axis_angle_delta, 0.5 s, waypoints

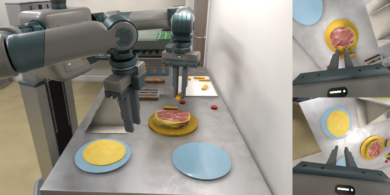R 595 -318 131, 0 14 -99, 0 99 14, 28. L 623 -16 106, 0 1 -100, -100 -5 0, 18. Camera 913 -831 478, -43 81 -41, 89 46 -2

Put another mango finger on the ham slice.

right position: 0.0 0.0 0.0
left position: 2.0 -5.4 -2.7; rotation: -0.15 -0.19 -0.97 2.6; gripper: 1.4
